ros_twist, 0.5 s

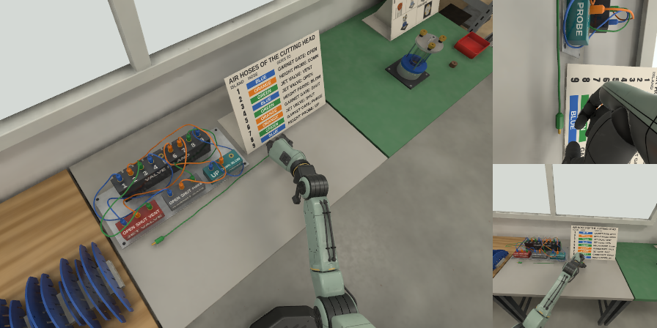R 747 -289 40, 45 -67 -59, 86 49 10, 11, tips 22 35 129, 23 78 131, 8 52 90, -13 48 80. Base. Camera 384 187 948, 36 -30 -88, -52 -85 7

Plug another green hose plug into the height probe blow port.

twist: {linear: {x: -0.014, y: 0.000, z: -0.002}, angular: {x: -0.02, y: 0.02, z: -0.67}}
gripper: {position: 0.011}
thumb: {thumb_x: 0.000, thumb_y: 0.000, thumb_z: 0.000}
index: {index_x: 0.000, index_y: 0.000, index_z: 0.000}
middle: {middle_x: 0.000, middle_y: 0.000, middle_z: 0.000}
ring: {ring_x: 0.000, ring_y: 0.000, ring_z: 0.000}
cmd_vel: {linear: {x: 0.000, y: 0.000}, angular: {z: 0.000}}
